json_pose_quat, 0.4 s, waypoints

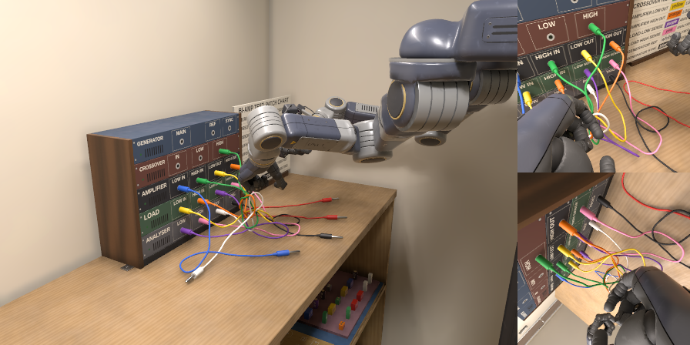R 540 -17 1073, 3 97 25, 18 24 -95, 12, tips 17 28 107, 17 66 108, 7 44 74, -10 41 66, -21 39 59. L 439 151 991, -12 -54 -83, -99 9 9, 11, tips 17 -29 107, 17 -66 108, 7 -44 74, -10 -40 66, -21 -39 60. Base. Camera -133 907 1311, 61 -74 -28, -78 -63 -1
{"right": {"position": [0.540, -0.017, 1.073], "rotation": [0.786, -0.611, -0.042, -0.079], "gripper": 0.012, "thumb": [0.017, 0.028, 0.107], "index": [0.017, 0.066, 0.108], "middle": [0.007, 0.044, 0.074], "ring": [-0.010, 0.041, 0.066], "little": [-0.021, 0.039, 0.059]}, "left": {"position": [0.439, 0.151, 0.991], "rotation": [0.242, 0.655, -0.697, 0.162], "gripper": 0.011, "thumb": [0.017, -0.029, 0.107], "index": [0.017, -0.066, 0.108], "middle": [0.007, -0.044, 0.074], "ring": [-0.010, -0.040, 0.066], "little": [-0.021, -0.039, 0.060]}, "base": [0.000, 0.000, 0.000]}

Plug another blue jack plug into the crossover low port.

{"right": {"position": [0.540, -0.017, 1.072], "rotation": [0.791, -0.605, -0.041, -0.077], "gripper": 0.013, "thumb": [0.017, 0.027, 0.106], "middle": [0.006, 0.044, 0.073]}, "left": {"position": [0.424, 0.158, 0.950], "rotation": [0.197, 0.564, -0.791, 0.131], "gripper": 0.012, "thumb": [0.018, -0.027, 0.107], "middle": [0.007, -0.044, 0.075]}}
